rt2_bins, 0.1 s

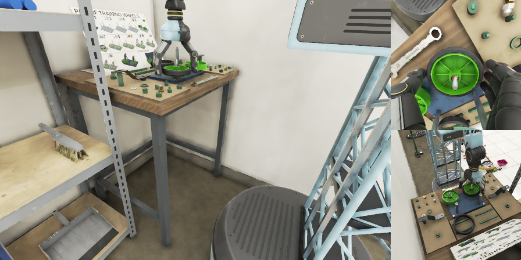R 602 -91 854, 0 0 -100, 66 76 0, 136, tips 0 -81 175, 30 75 178, 0 78 178, -30 75 178. Base. Camera 146 586 1012, 40 -78 -49, -88 -48 3

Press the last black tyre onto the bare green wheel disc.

0 128 128 128 128 128 128 14 128 128 128 128 128 128 128 128 128 128 128 128 128 128 128
